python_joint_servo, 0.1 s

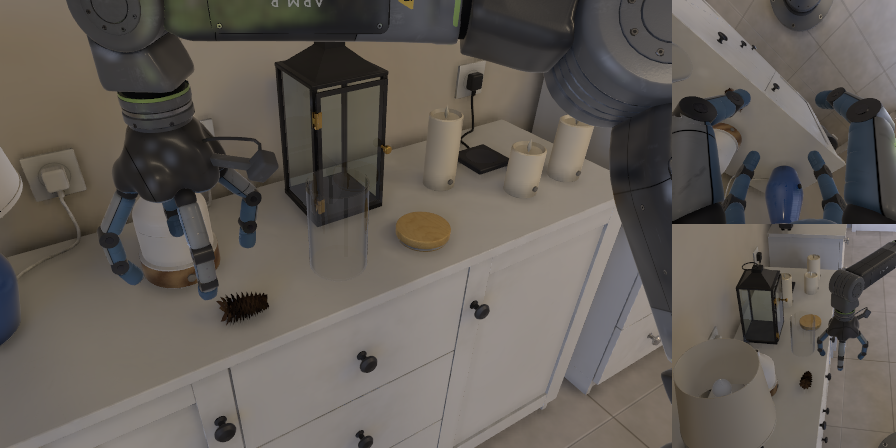R joints 16 38 74 79 144 -89 145, 460 259 237, 0 0 -100, 2 100 0, 102, tips 0 -60 147, 57 0 147, 0 57 147, -58 0 147. Camera 19 328 563, 72 -40 -57, -49 -87 -1
arm.servo_j([0.286, 0.667, 1.295, 1.377, 2.508, -1.559, 2.538])
arm.gripper.move(0.102)
arm.move_thumb(0.000, -0.060, 0.147)
arm.move_index(0.057, 0.000, 0.147)
arm.move_middle(0.000, 0.057, 0.147)
arm.move_ring(-0.058, 0.000, 0.147)

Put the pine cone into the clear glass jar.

arm.servo_j([0.304, 0.764, 1.244, 1.364, 2.428, -1.505, 2.490])
arm.gripper.move(0.091)
arm.move_thumb(0.000, -0.055, 0.147)
arm.move_index(0.042, 0.000, 0.145)
arm.move_middle(0.000, 0.042, 0.145)
arm.move_ring(-0.042, 0.000, 0.145)
